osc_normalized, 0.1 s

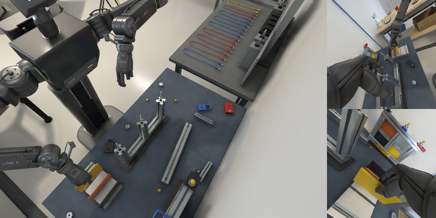R 407 -334 132, 0 0 -100, 100 0 0, 3, tips 13 32 104, 18 48 105, 4 47 103, -8 34 56, -18 33 50. L 353 55 392, 0 0 -100, -49 87 0, 54, tips 13 -6 105, 20 -73 105, 6 -73 105, -9 -34 55, -18 -33 50. Base. Camera 752 -269 965, -26 44 -86, 83 55 2

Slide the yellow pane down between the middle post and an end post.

[0.026, 0.060, 0.162, 0.000, -0.001, 0.026, 1.00, 0.000, 0.000, 0.000, 0.000, 0.000, 0.000, 0.000, 0.000, 0.000, 0.000, 0.000, 0.000, 0.000, 0.000, 0.000, 0.000, 0.000, 0.000, 0.000, 0.000, 0.000, -0.35, 0.000, 0.000, 0.000, 0.000, 0.000, 0.000, 0.000, 0.000, 0.000, 0.000, 0.000, 0.000, 0.000, 0.000, 0.000, 0.000, 0.000, 0.000]
